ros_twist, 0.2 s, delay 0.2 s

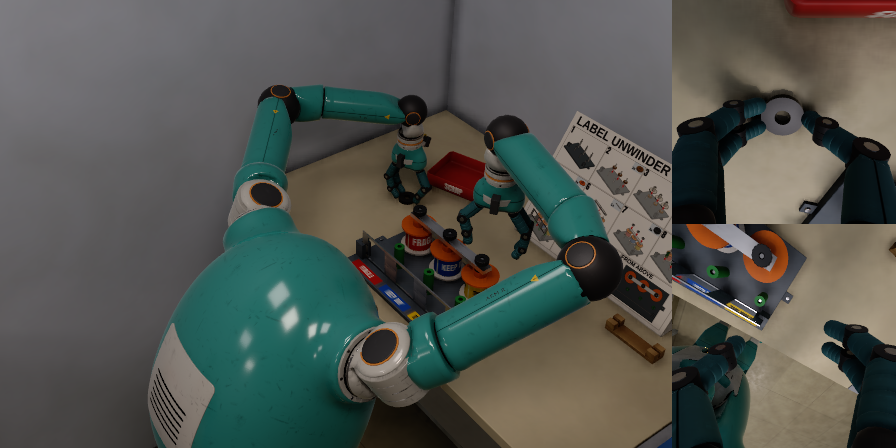R 413 -61 1086, 0 1 -100, 63 -78 -1, 75, tips 0 -47 145, 12 45 147, -12 45 147. L 538 384 866, 0 0 -100, 33 -94 0, 33, tips 0 25 145, 12 -25 146, -12 -25 146. Base. Camera -437 -959 2104, 39 68 -63, 86 -51 -2

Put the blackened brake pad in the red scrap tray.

right_twist: {linear: {x: 0.000, y: 0.000, z: 0.000}, angular: {x: 0.00, y: 0.00, z: 0.00}}
right_gripper: {position: 0.075}
right_thumb: {thumb_x: 0.000, thumb_y: 0.000, thumb_z: 0.000}
right_index: {index_x: 0.000, index_y: 0.000, index_z: 0.000}
right_middle: {middle_x: 0.000, middle_y: 0.000, middle_z: 0.000}
left_twist: {linear: {x: 0.069, y: -0.017, z: 0.115}, angular: {x: 0.01, y: -0.05, z: 0.00}}
left_gripper: {position: 0.019}
left_thumb: {thumb_x: 0.000, thumb_y: 0.000, thumb_z: 0.000}
left_index: {index_x: 0.000, index_y: 0.000, index_z: 0.000}
left_middle: {middle_x: 0.000, middle_y: 0.000, middle_z: 0.000}
cmd_vel: {linear: {x: 0.000, y: 0.000}, angular: {z: 0.00}}
